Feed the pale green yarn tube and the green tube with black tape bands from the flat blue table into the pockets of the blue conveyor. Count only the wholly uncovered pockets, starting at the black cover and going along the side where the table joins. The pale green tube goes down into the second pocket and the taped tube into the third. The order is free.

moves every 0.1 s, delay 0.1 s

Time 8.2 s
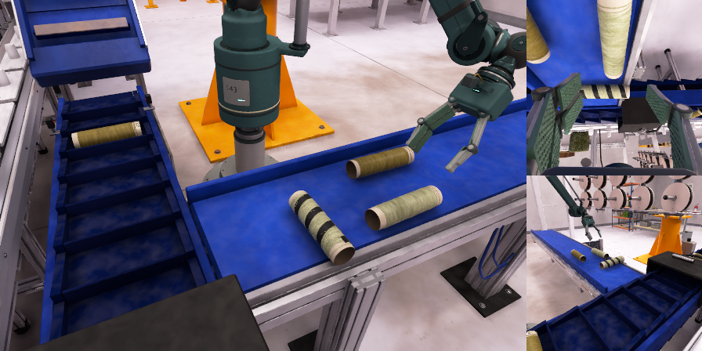C538 R609622429445576467545493411107e561464534

R500521500e500520500
R500519500e500518500
R500517500e500517501
R500514500e498516502
R500510500e497513503
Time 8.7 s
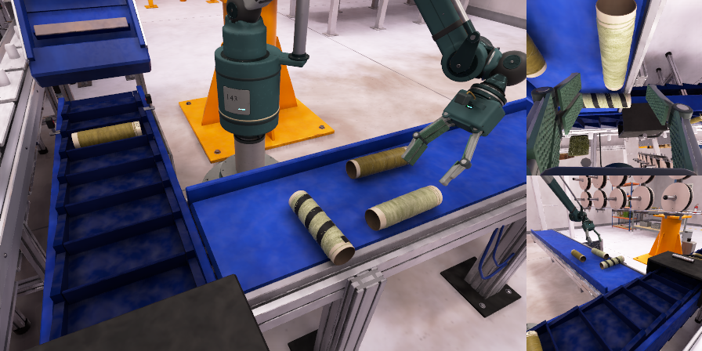C538 R609633429445576467545493411107e561477534

R500504500e498507502
hold
hold
hold
hold
R496513497
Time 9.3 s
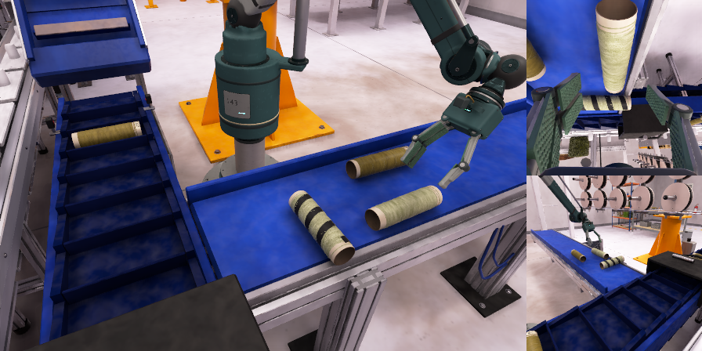C538 R609634429445576467545493411107e561478534

R492525494
R490532492
R490532493
R491530494500500500500
R492524495
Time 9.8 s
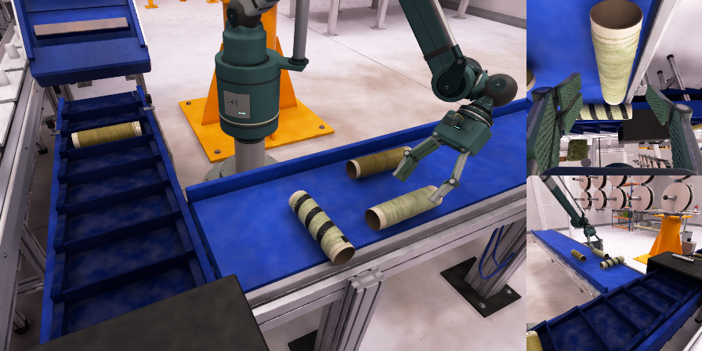C538 R605648426445576466545493411107e564487528

R494518496
R495514497
R497512497
R497510497
hold
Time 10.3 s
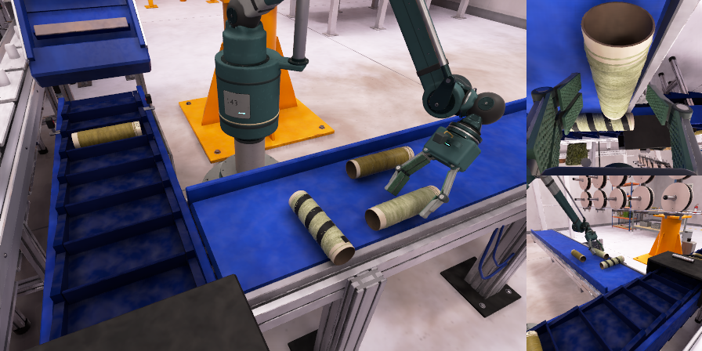C538 R602657423444576466545493411107e565492524

R500502500
R501500500500500500460
R500500500500500500460
R500500500500500500460
hold
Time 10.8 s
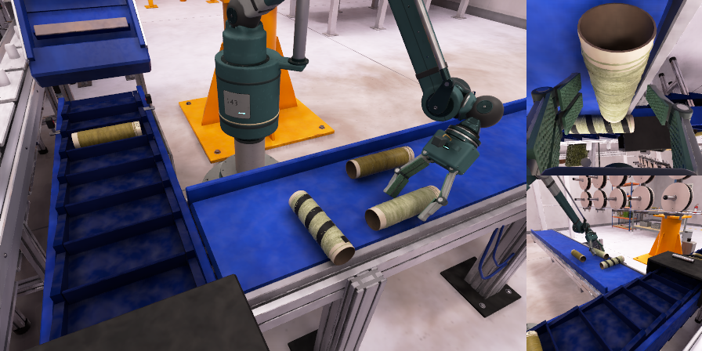C538 R602658423445576466545493411099e565492524

R500500500500500500460
R500500501500500500479
hold
hold
R500499500
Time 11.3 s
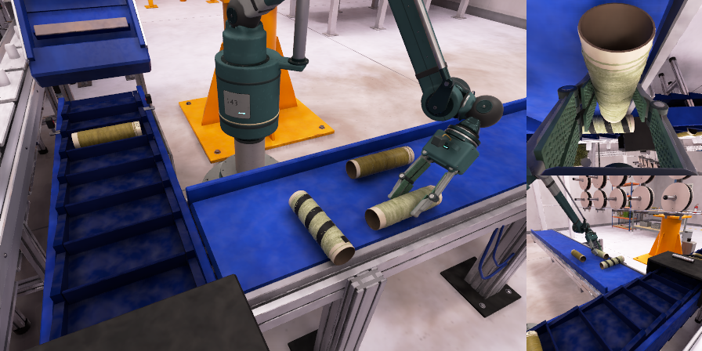C538 R602658423445576466545493411061e565492524

R500492500
R499483501
R499475502
R498469502
R495463501
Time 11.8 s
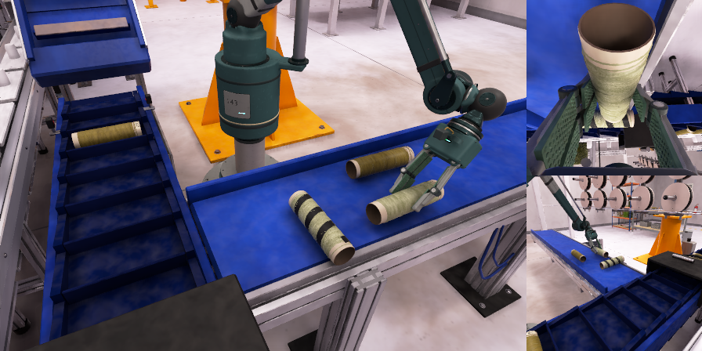C538 R601649424445577467545493411060e561485527

R491459500
R486465499
R483475498
R488487498
hold
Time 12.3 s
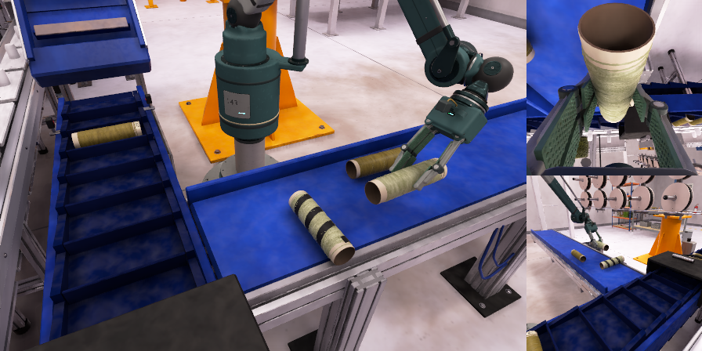C538 R596633424445577467545493411060e553474532

R500500500
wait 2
R500500500
hold
R501500500
hold
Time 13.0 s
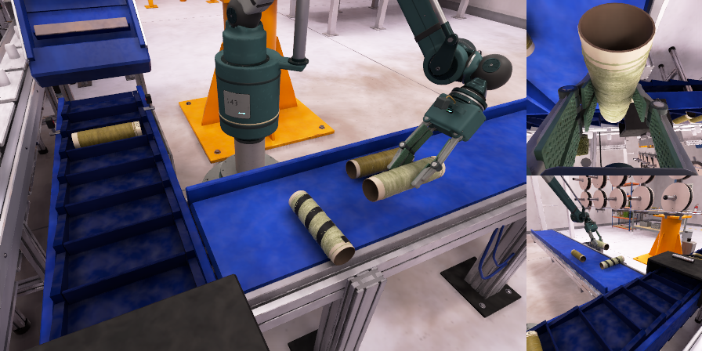C538 R595632423445576466545493411060e553474533

hold
hold
R485498497
R468497493
R455495490
R450494489
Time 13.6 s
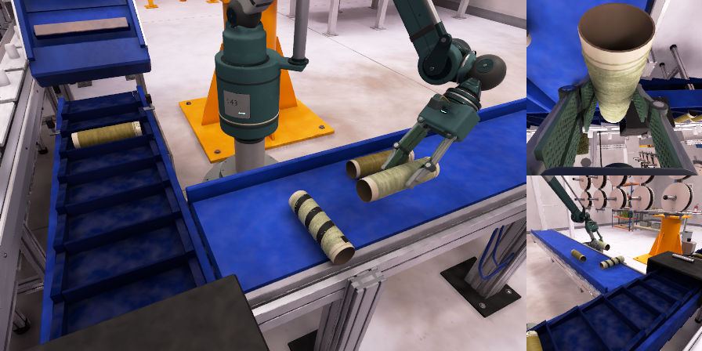C538 R586631421445576466545493411060e547470532

R447494488
R446494488
R446494487500501501500
R446494487
R446494488
